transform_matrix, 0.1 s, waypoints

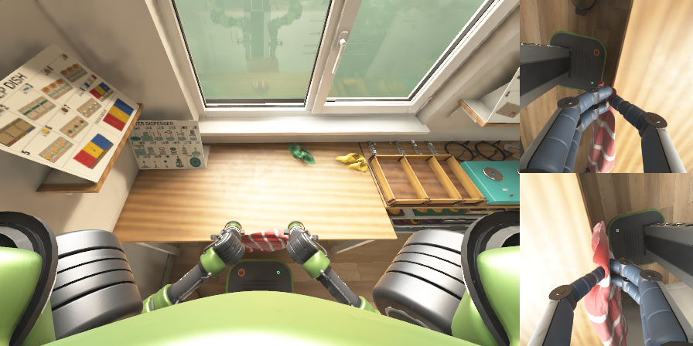R 254 -139 901, -2 0 -100, -99 11 2, 1, tips 0 -8 145, 12 8 146, -12 10 146. L 251 100 913, -2 0 -100, 100 10 -2, 0, tips 0 11 145, 12 -1 145, -12 0 146. Base. Head 0 58. Camera 99 0 1708, 53 0 -85, 0 -100 0
right matrix: -0.113 -0.993 -0.015 0.254 -0.994 0.113 0.000 -0.139 0.002 0.015 -1.000 0.901; gripper: 0.001; thumb: 0.000 -0.008 0.145; index: 0.012 0.008 0.146; middle: -0.012 0.010 0.146
left matrix: -0.097 0.995 -0.017 0.251 0.995 0.097 -0.003 0.100 -0.002 -0.018 -1.000 0.913; gripper: 0.000; thumb: 0.000 0.011 0.145; index: 0.012 -0.001 0.145; middle: -0.012 0.000 0.146
base: 0.000 0.000 0.000
head: -0.001 1.013

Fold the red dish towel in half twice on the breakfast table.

right matrix: -0.113 -0.993 -0.017 0.252 -0.994 0.113 -0.004 -0.140 0.006 0.017 -1.000 0.870; gripper: 0.000; thumb: 0.000 0.021 0.127; index: 0.012 -0.015 0.134; middle: -0.012 -0.012 0.135
left matrix: -0.113 0.993 -0.019 0.270 0.994 0.113 0.000 0.099 0.002 -0.019 -1.000 0.886; thumb: 0.000 -0.016 0.128; index: 0.012 0.020 0.134; middle: -0.012 0.023 0.133
head: 0.002 1.013
